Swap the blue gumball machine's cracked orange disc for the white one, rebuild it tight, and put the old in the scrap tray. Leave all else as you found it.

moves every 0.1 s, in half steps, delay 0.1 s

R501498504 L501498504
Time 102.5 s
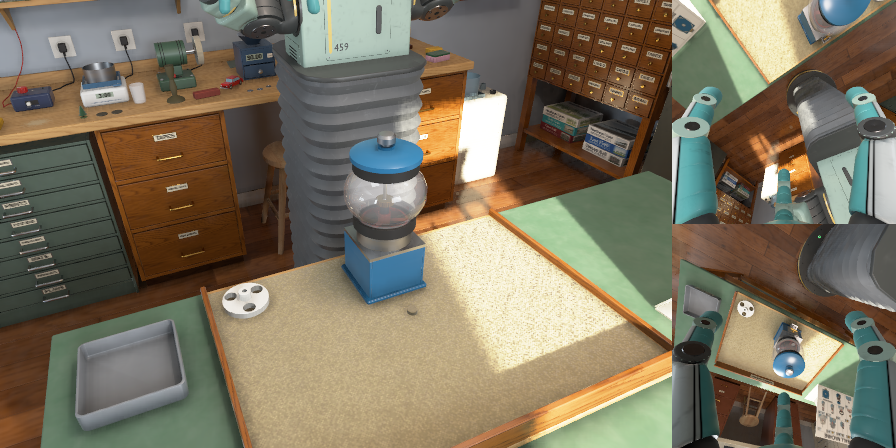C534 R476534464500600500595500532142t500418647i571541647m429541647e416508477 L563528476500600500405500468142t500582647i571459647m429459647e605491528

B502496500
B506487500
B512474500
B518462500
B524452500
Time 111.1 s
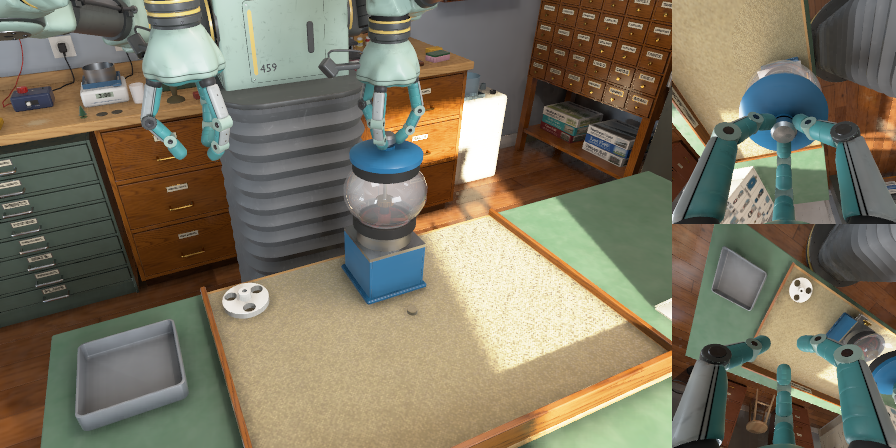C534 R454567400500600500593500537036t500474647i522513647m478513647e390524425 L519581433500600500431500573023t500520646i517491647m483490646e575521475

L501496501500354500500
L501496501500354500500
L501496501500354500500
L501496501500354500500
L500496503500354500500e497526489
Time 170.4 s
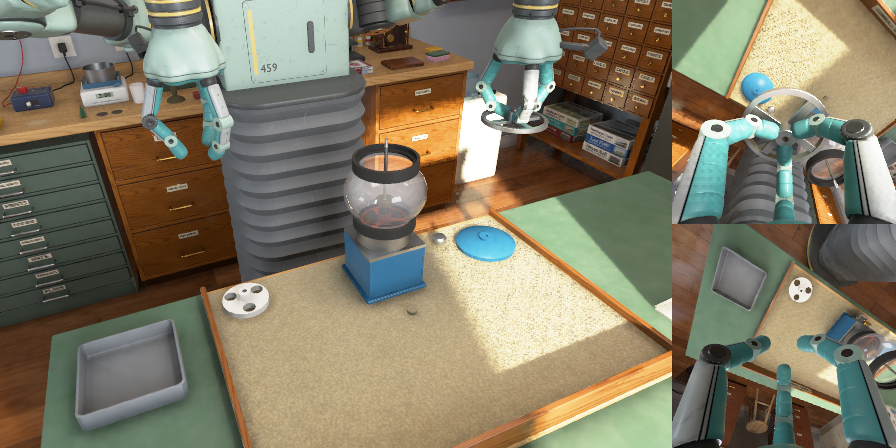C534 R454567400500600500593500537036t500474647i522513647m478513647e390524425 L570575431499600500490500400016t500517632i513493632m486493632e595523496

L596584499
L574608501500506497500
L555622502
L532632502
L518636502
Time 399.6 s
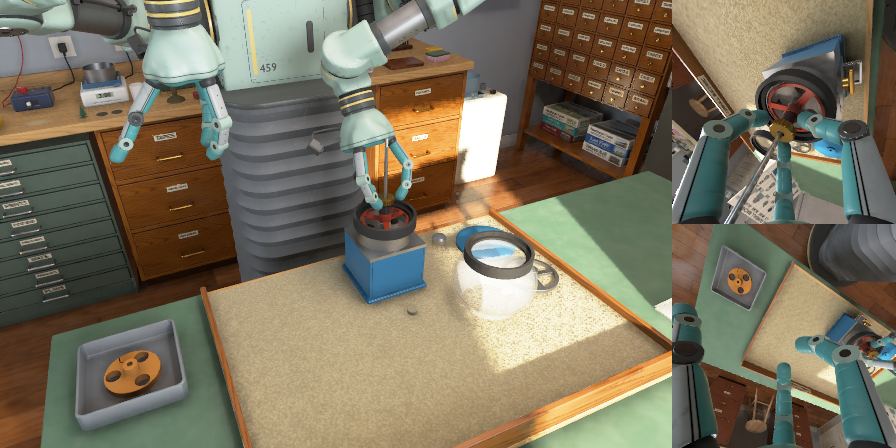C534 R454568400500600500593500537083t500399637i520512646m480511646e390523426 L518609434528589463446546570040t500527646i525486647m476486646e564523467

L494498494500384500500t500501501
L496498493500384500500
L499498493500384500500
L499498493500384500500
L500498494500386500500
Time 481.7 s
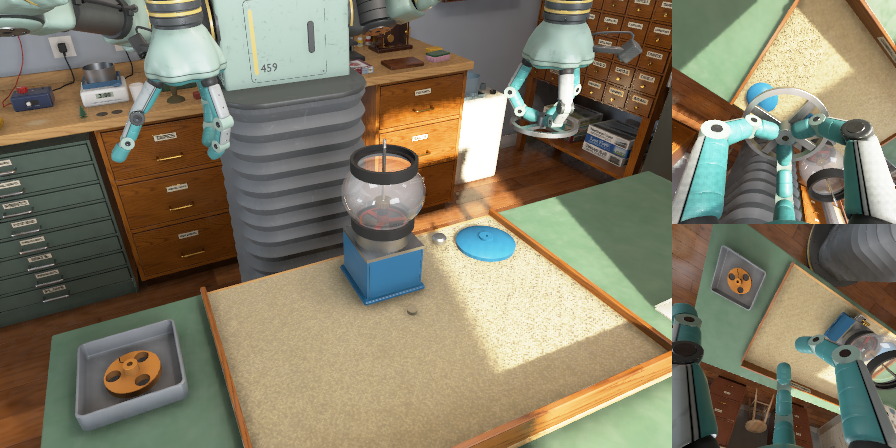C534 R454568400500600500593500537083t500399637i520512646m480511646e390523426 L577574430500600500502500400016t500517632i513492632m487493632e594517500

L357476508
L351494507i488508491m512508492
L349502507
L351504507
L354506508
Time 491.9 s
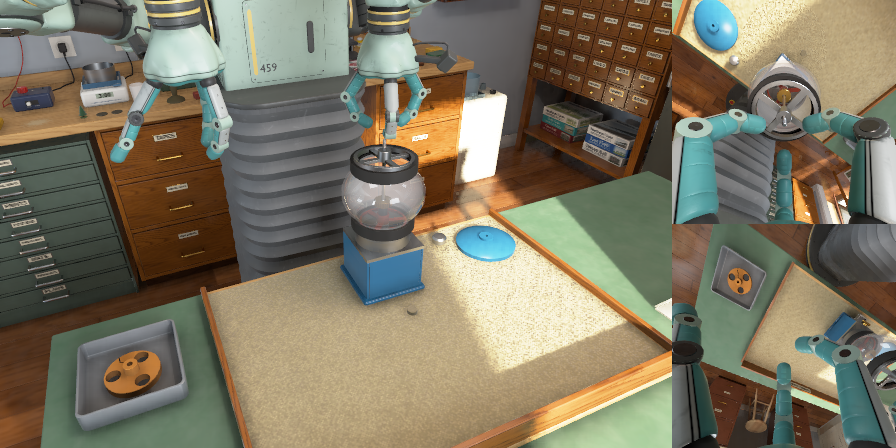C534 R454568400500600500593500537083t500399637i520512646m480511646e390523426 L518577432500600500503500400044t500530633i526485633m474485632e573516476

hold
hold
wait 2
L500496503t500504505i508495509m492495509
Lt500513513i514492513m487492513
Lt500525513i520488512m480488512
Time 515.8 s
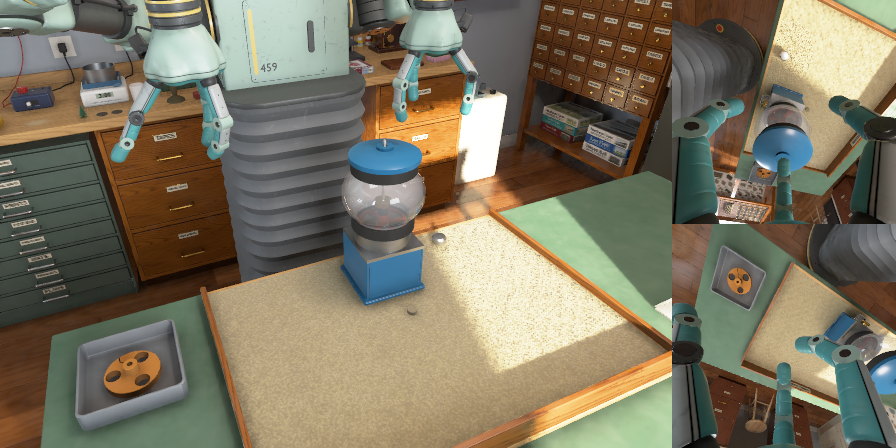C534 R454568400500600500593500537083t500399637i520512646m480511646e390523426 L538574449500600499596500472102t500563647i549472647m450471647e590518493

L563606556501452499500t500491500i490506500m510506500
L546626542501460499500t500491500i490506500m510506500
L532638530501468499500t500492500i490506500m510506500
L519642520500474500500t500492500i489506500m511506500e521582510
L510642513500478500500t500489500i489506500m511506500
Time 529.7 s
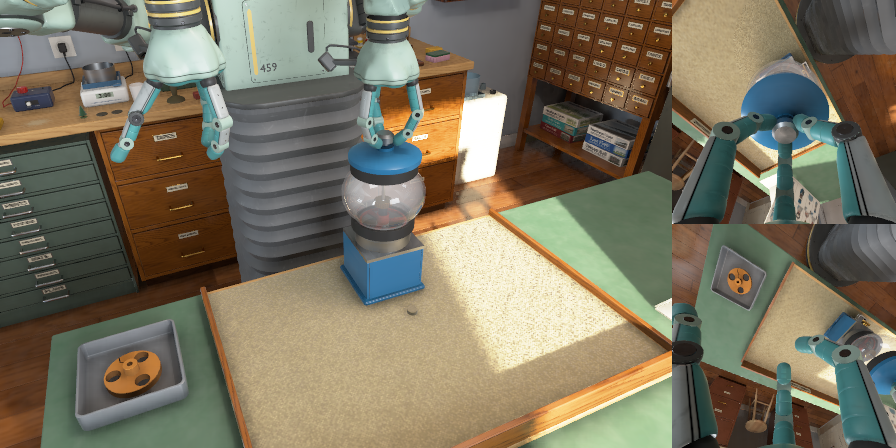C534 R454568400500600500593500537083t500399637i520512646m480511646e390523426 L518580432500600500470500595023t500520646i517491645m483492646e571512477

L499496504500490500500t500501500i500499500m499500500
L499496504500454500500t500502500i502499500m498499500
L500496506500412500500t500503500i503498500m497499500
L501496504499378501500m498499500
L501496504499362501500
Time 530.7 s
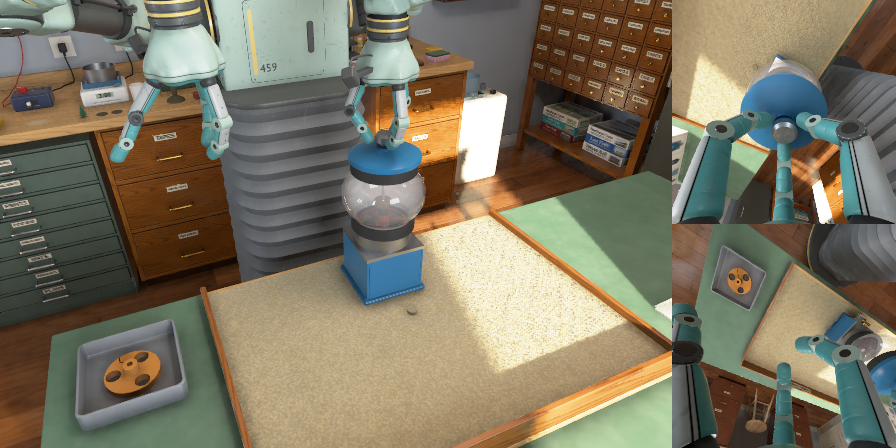C534 R454568400500600500593500537083t500399637i520512646m480511646e390523426 L518580432500600500400500506034t500525646i521488646m478488646e572513476

L500498503500354500500
L500498503500354500500
L500498503500354500500
L500498503500354500500
L500496503500354500500
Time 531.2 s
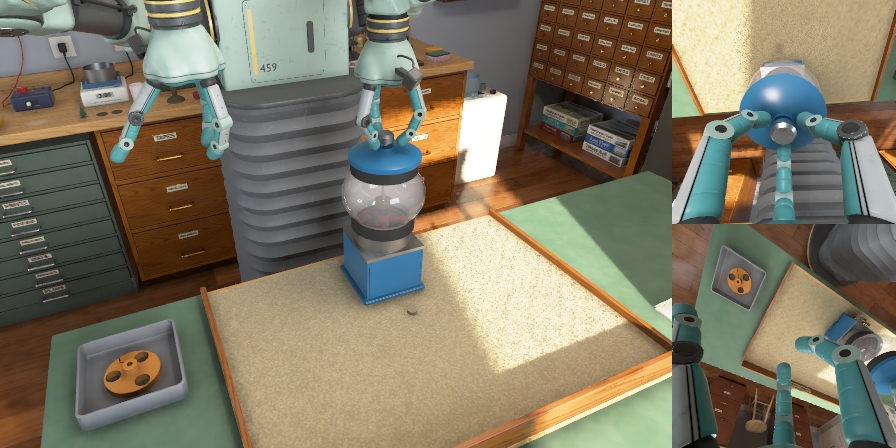C534 R454568400500600500593500537083t500399637i520512646m480511646e390523426 L518580432500600500439500421035t500525646i522487647m478488646e572515476

L501496504500354500500
L501498504500354500500
L501498504500354500500
L500498503500354500500
L500498503500354500500
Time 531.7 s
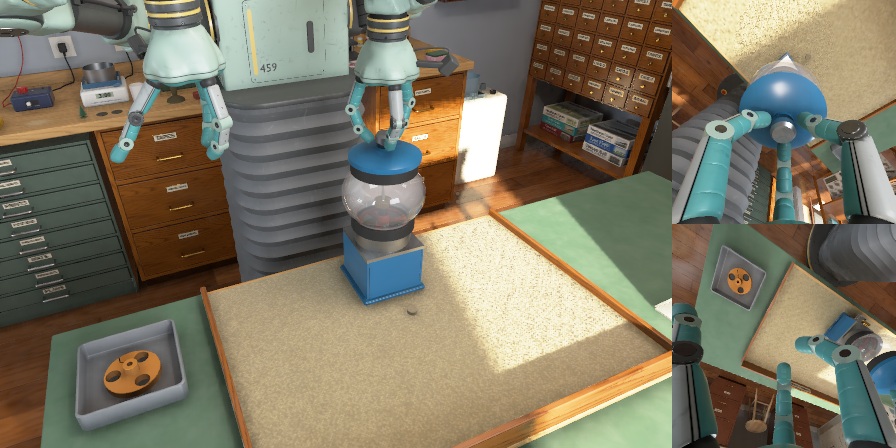C534 R454568400500600500593500537083t500399637i520512646m480511646e390523426 L518580432500600500531500405035t500525646i522487647m478488646e573518475

L500498503500354500500
L501498504500354500500
L501498504500354500500
L501498504500354500500
L500498503500354500500
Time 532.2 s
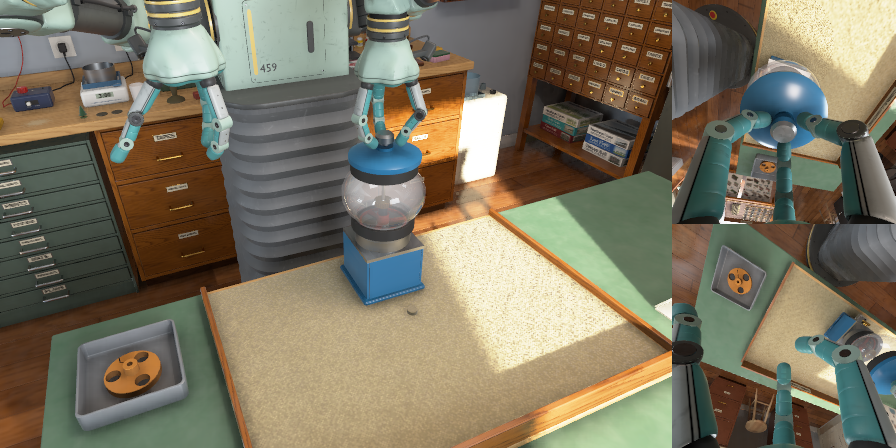C534 R454568400500600500593500537083t500399637i520512646m480511646e390523426 L518580432500600500596500472035t500525646i522487647m478488646e574521474

L500498503500354500500
L500498503500354500500
L500498503500354500500
L500498503500362500500
L501498504500398500500
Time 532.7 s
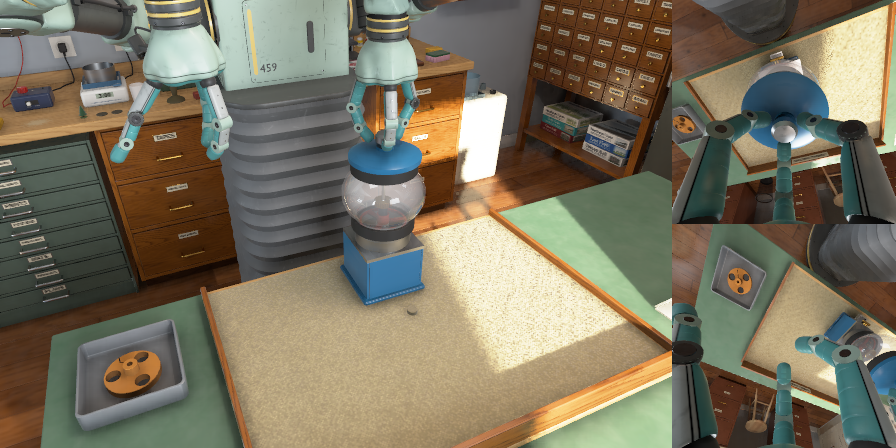C534 R454568400500600500593500537083t500399637i520512646m480511646e390523426 L518580432500600500577500563035t500525646i522487647m478488646e574524473

L500498503500440500500
hold
hold
L500496503
hold
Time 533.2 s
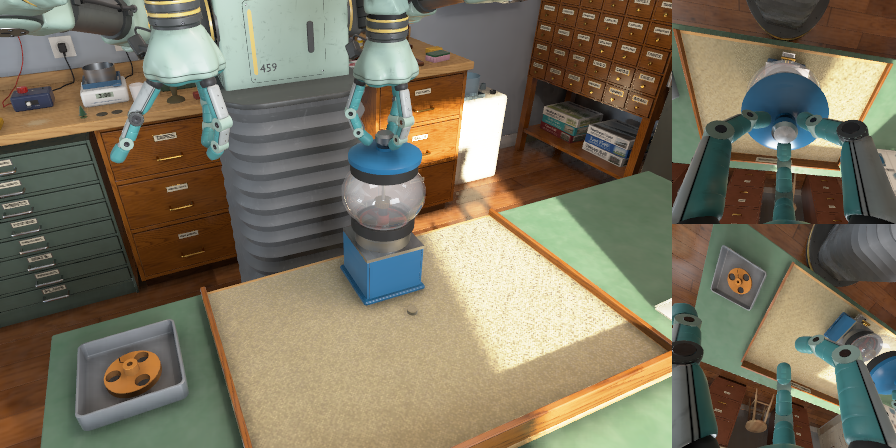C534 R454568400500600500593500537083t500399637i520512646m480511646e390523426 L518580432500600500550500586035t500525646i522487647m478488646e575527473

Lt500497500i496502500m503501500
Lt500489500i489506500m510505500
L500498503500502500500
Lt500492500i495503499m507504500
L501500501500510500500t500496497i493504495m506504496
L501500501500546500500t500490494i486509491m513508491
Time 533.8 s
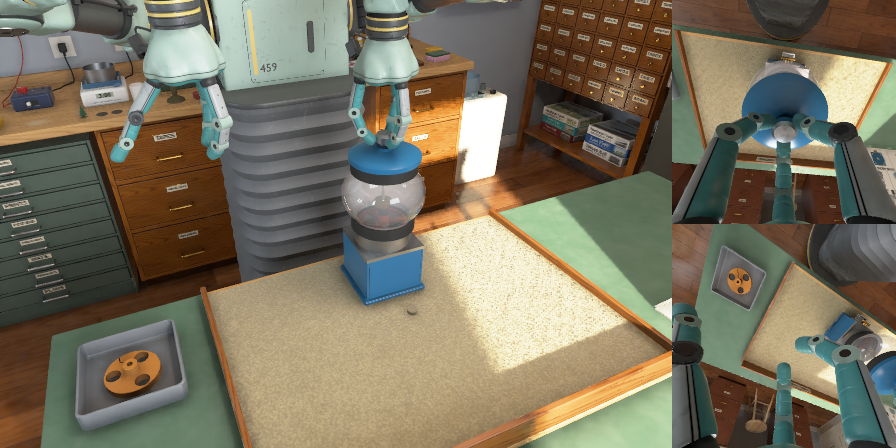C534 R454568400500600500593500537083t500399637i520512646m480511646e390523426 L518580432500600500551500586025t500520648i517490648m483489648e574526473

L501500501499588501500t500486492i481512488m518511488
L501498501499620501500i482511489m517510490
L501496501499636501500t500486493m516509491
L501496501500642500500i483511490m515510491
L501496501500646500500
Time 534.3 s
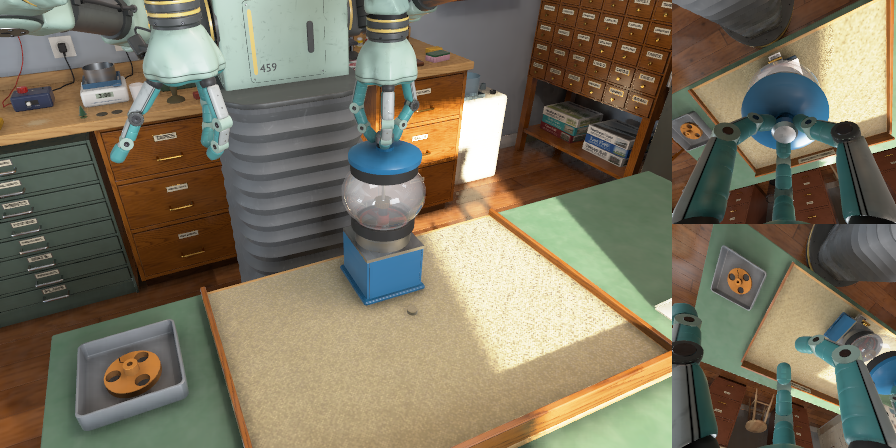C534 R454568400500600500593500537083t500399637i520512646m480511646e390523426 L518580432500600500592500540023t500520646i516490646m484490646e574524473

L501496501500646500500
L501496501499646501500
L501496501499646501500
L501498501497646500500
L500496500497646500500
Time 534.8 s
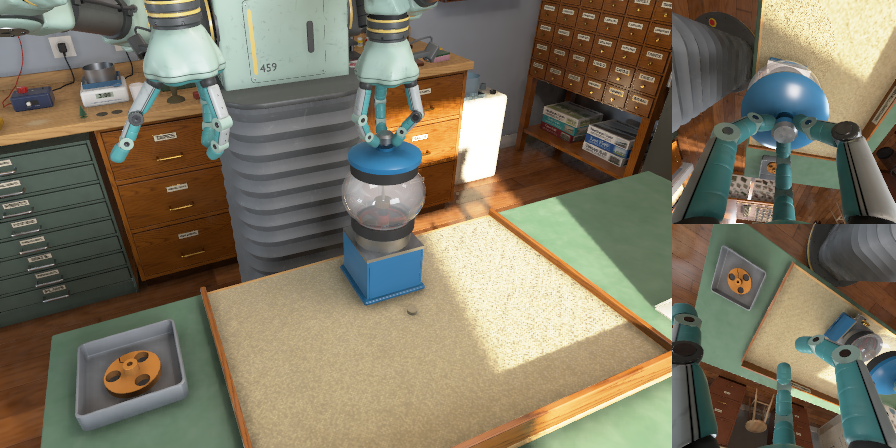C534 R454568400500600500593500537083t500399637i520512646m480511646e390523426 L518580432500600501585501447023t500520646i516490646m484490646e574520474

L500496500499646499500
L500496500500646500500i484513490
L500496500500646500500
L500496500499646501500
L500496500499646501500
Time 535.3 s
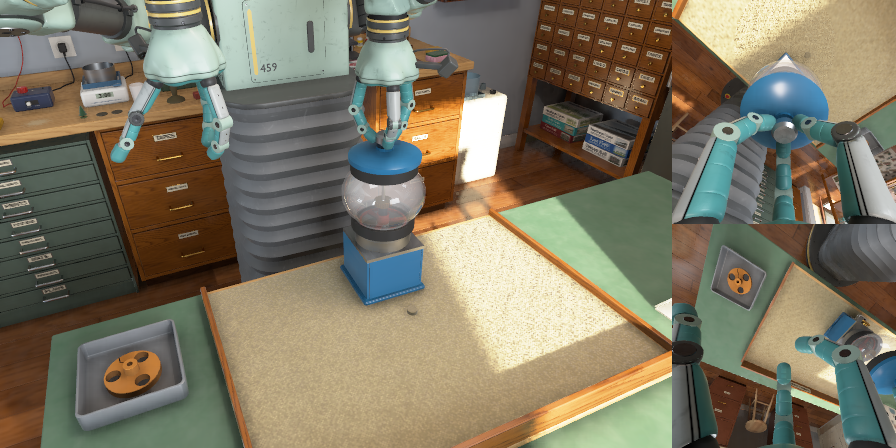C534 R454568400500600500593500537083t500399637i520512646m480511646e390523426 L518580432500600501505501400023t500520646i516490646m484490646e573517475

L497496500499646501500
L497496500500646500500
L497496500499646499500
L497496500499646501500
L499496501499646501500
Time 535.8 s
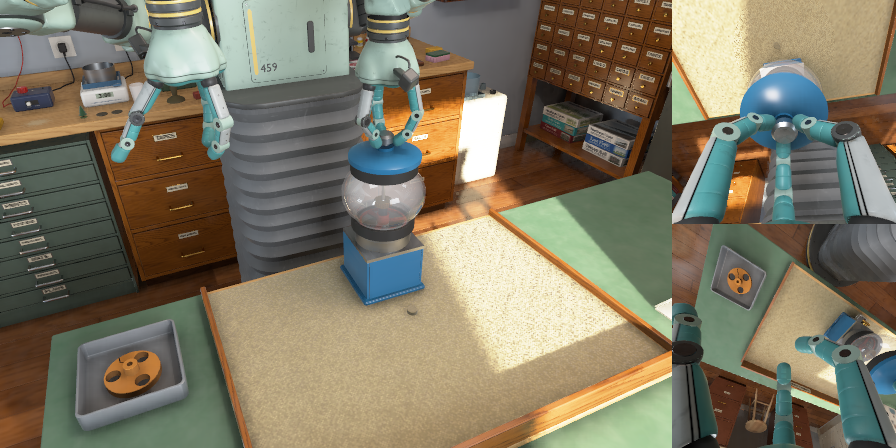C534 R454568400500600500593500537083t500399637i520512646m480511646e390523426 L518580432500600500420501440023t500520646i516490646m484490646e572515476

L499496501499646501500m515512491
L499496501500646500500
L499496501500646500500
L499496501500646500500
L500496503499646501500
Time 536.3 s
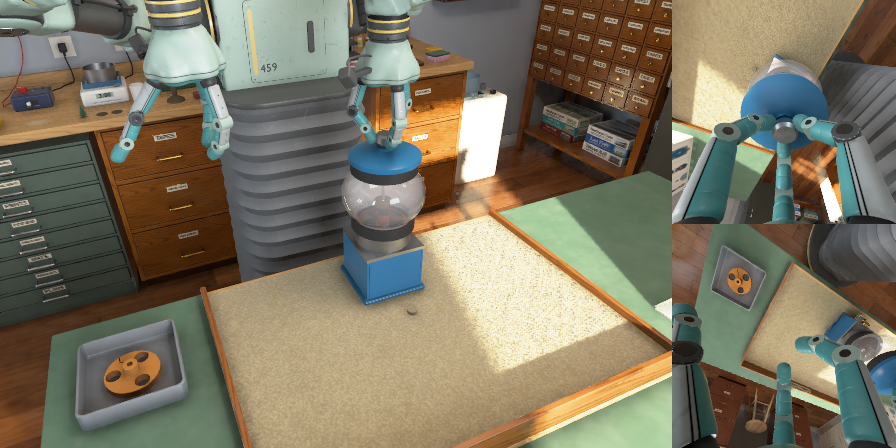C534 R454568400500600500593500537083t500399637i520512646m480511646e390523426 L518580432500600500405500532023t500520646i516490646m483491646e572513476

L500496503499646501500i486513490m516510490
L500496503500638500500
L500496503500602500500
L500496503500562500500
hold
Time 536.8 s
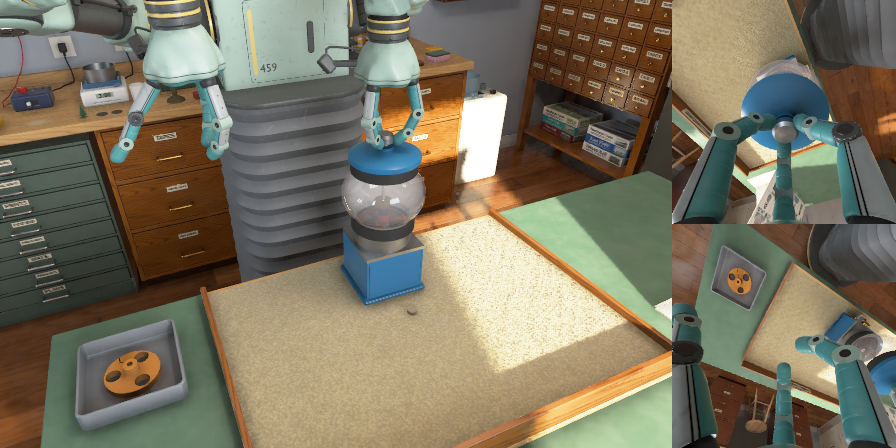C534 R454568400500600500593500537083t500399637i520512646m480511646e390523426 L518581432500600500463500593023t500521646i516491646m484491646e571512477

hold
hold
hold
L500496503500498500500t500489495i489509493m511508494
L500496503499490499500t500496498i496503498m504503498
L500496503499454499500t500501500i501500500m499500500
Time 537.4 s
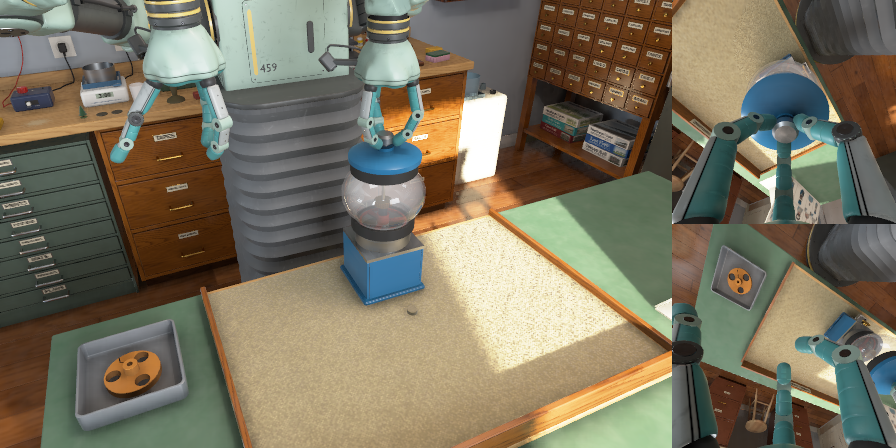C534 R454568400500600500593500537083t500399637i520512646m480511646e390523426 L518581431500600500470500595023t500521646i517491646m484491645e571512477

L500496503500414500500t500502500i502499500m498499500
L500496503500380500500t500503500i502498500m497499500
L500498503500362500500i502498500
L500498503500356500500
L501498504500354500500
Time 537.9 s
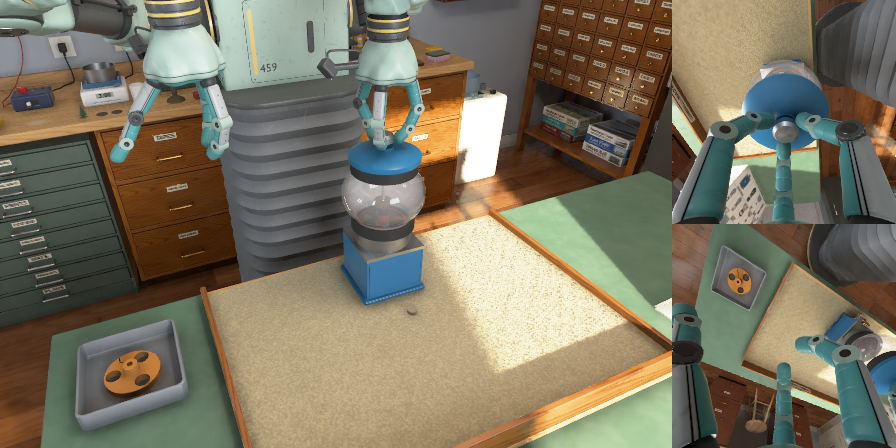C534 R454568400500600500593500537083t500399637i520512646m480511646e390523426 L518580431500600500426500567030t500525646i519490646m480489646e571513476

L501498504500354500500
L501498504500354500500
L500498503500354500500
L500498503500354500500i501499500
L500498503500354500500i502499500m499499500
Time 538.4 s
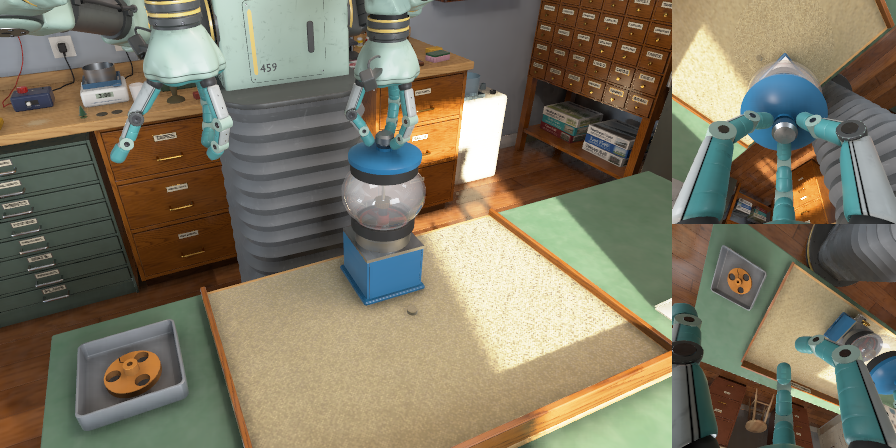C534 R454568400500600500593500537083t500399637i520512646m480511646e390523426 L518580432500600500403500477031t500525646i520489646m480489646e572514476

L500498503500354500500
L500498503500354500500
L500498503500354500500
L501500504500354500500t500501500i500499500m499500500
L501500504500354500500
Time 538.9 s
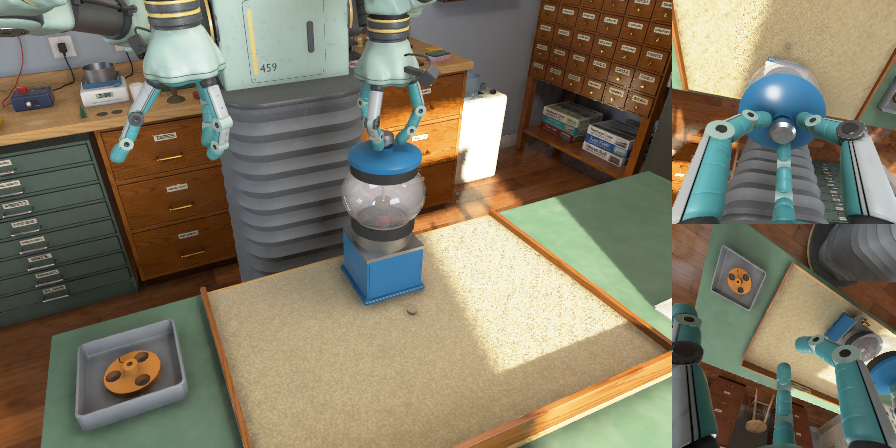C534 R454568400500600500593500537083t500399637i520512646m480511646e390523426 L517580431500600500464500407034t500525646i522488646m479488646e573516476

L499498504500354500500
L500496503500354500500
L500496503501354499500i501500500
L500498503500354500500
L500498503500354500500
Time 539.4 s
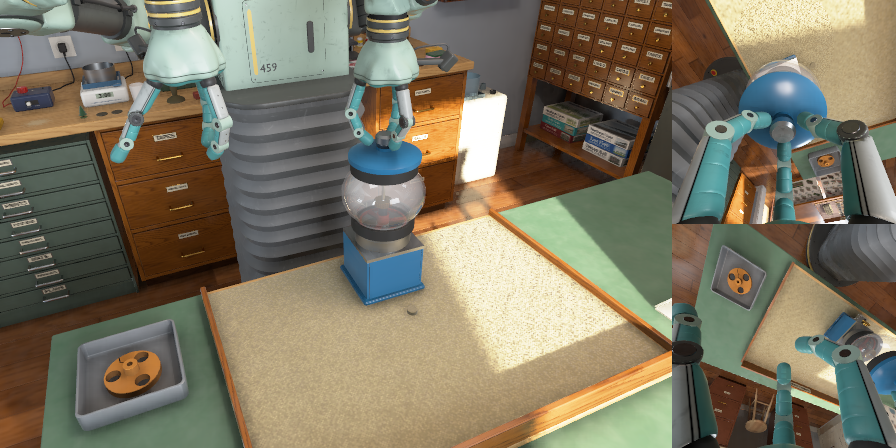C534 R454568400500600500593500537083t500399637i520512646m480511646e390523426 L517580431500600500557500418035t500526646i522487646m478488646e574519475

L500498503500354500500
L501498504500354500500
L503498503500354500500
L501498501500354500500
L501496501500354500500
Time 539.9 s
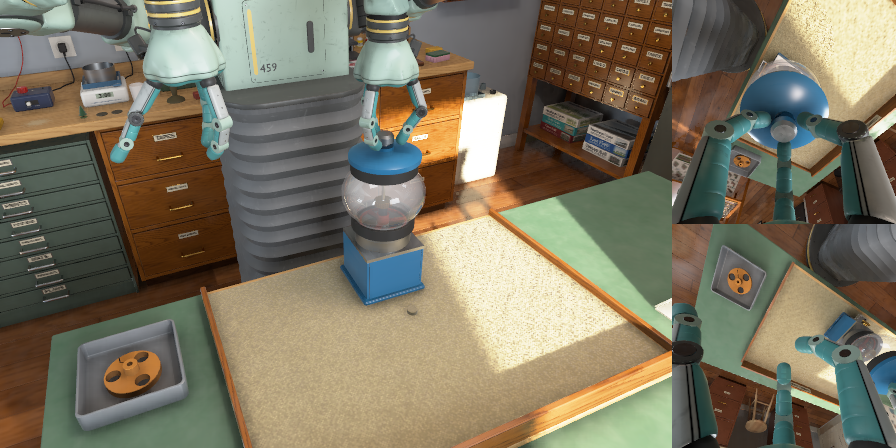C534 R454568400500600500593500537083t500399637i520512646m480511646e390523426 L518580431500600500600500501035t500526646i523487646m478488646e574522474

L500498503500354500500
L500498503500362500500
L501498504500398500500
L500498503500440500500
hold
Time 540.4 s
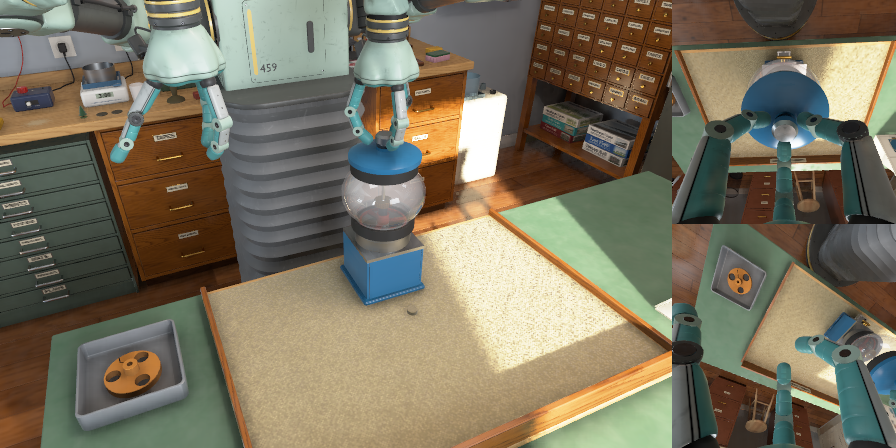C534 R454568400500600500593500537083t500399637i520512646m480511646e390523426 L518580431500600500560500580035t500526646i523487646m478488646e574526473

hold
hold
hold
Lt500497500i497502500m503501500
L501498504499502501500t500489500i490506500m509505500
L501498504499504501500t500489500i490506500m509505500
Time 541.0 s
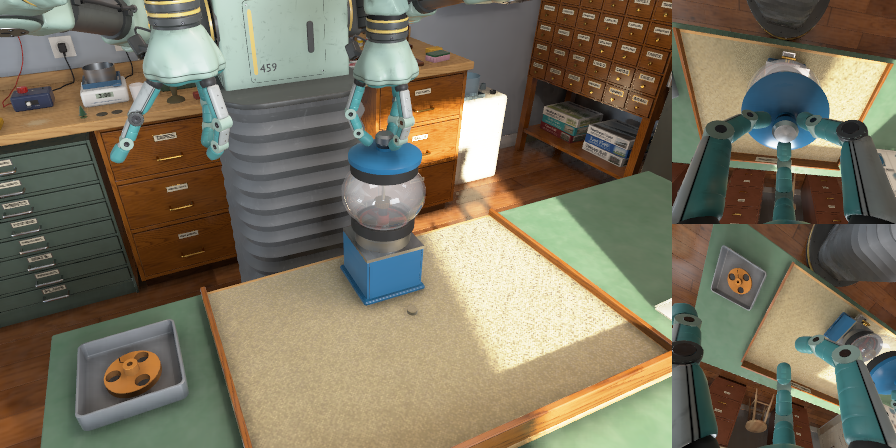C534 R454568400500600500593500537083t500399637i520512646m480511646e390523426 L518580431500600500550500586032t500524646i521488647m479488646e574527472

L501498504500510500500t500497500i490505500m509505500
L501498501500546500500t500496497i494504496m505503497
L501500501500586500500t500490494i487509491m512507492
L501500501500620500500t500484492i482512487m517509488
L503498503500638500500t500489495i488508493m511505494
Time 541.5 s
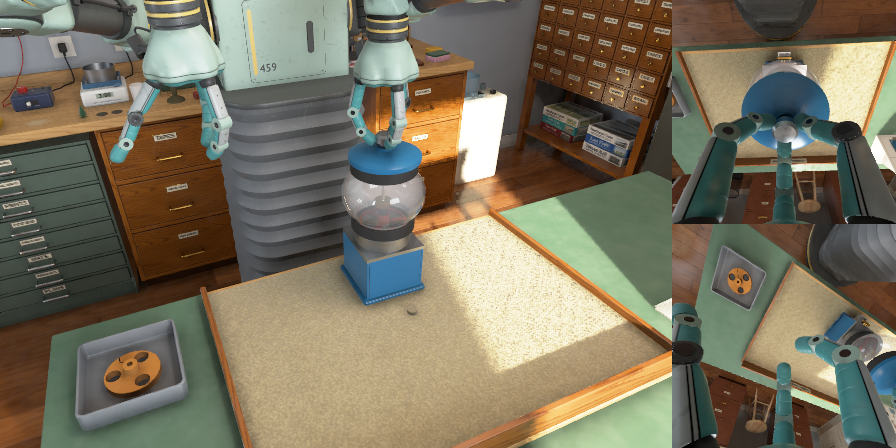C534 R454568400501600500593500537083t500399637i520512646m480511646e390523426 L518580431500600500571500570024t500521646i517490647m484491646e575526473

L503498503500644500500t500488495i487509492m512507493
L503498503500646500500t500487494i485510490m513508492
L501498501499646501500t500486493i482512489m515510491
L501496501499644501500
L501496501499644501500t500487494i483512490
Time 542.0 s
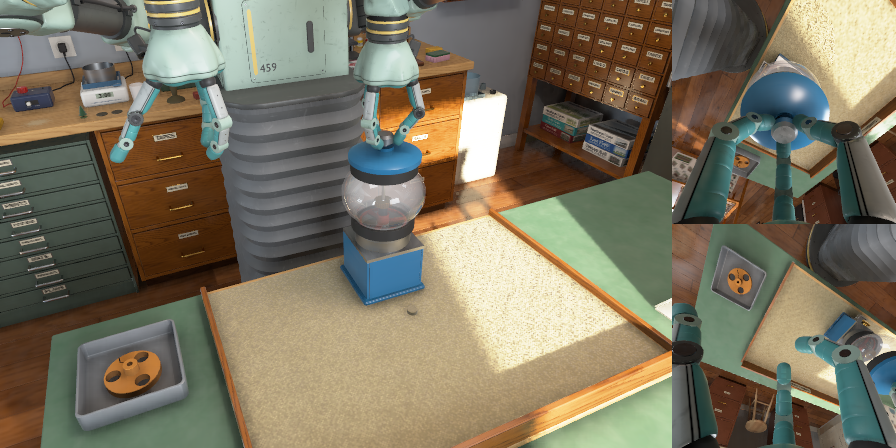C534 R454568400500600500593500537083t500399637i520512646m480511646e390523426 L518581432500600501599500483023t500520646i517490646m484490645e574522474

L501496501499646499500
L501496501499646499500
L501496501499646499500
L501496501499646501500
L501496501499646501500
